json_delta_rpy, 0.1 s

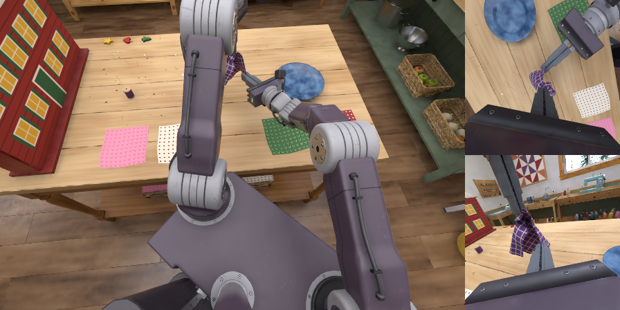R 479 385 124, 33 90 -27, 94 -34 0, 2. L 464 438 216, 1 0 -100, -98 -22 -1, 2. Camera -10 43 698, 34 28 -90, 64 -77 0

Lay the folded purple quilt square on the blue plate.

{"right": {"grip": 0.00}, "left": {"grip": 0.00}}
